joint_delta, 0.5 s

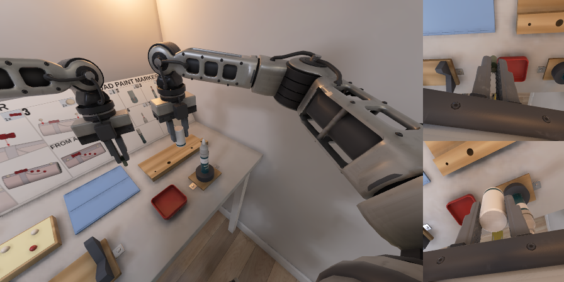R joints 99 19 -88 78 -82 96 -138, 494 -59 174, 0 0 -100, 31 -95 0, 31. L joints 113 24 -113 82 -60 84 -117, 473 108 153, -13 -3 -99, 20 -98 0, 9. Torso joints 365. Base. Head -20 38. Camera 121 -30 431, 74 -27 -62, -34 -94 0

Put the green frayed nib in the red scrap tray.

R547552534545543557512490 L500500500500500500500491 B500500500
